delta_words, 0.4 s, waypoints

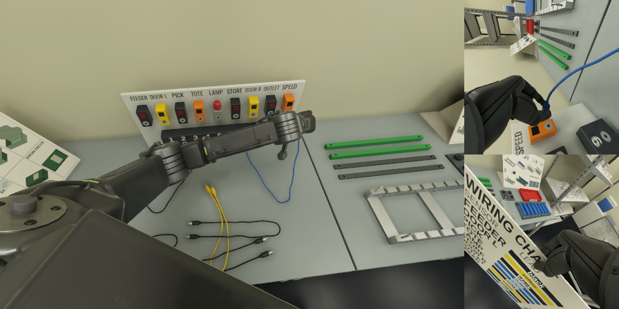R 757 261 -138, -16 98 -10, 80 19 56, 0, tips 12 34 104, 17 44 105, 3 43 104, -11 41 102, -23 41 92. L 205 489 462, -8 68 73, -99 0 -11, 3, tips 13 -28 104, 13 -49 105, 6 -38 53, -9 -36 47, -18 -35 43. Base. Head 23 54. Camera 1534, 0 81 58, 100 0 0

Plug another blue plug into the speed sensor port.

R left 1 up 2 away 1t501530484i499480489m501493496r502496498l501500500 L left 5 down 16 away 41 tipaway 0 close 3t501488496i502511495m500500500r500501501l500500500 B500500500
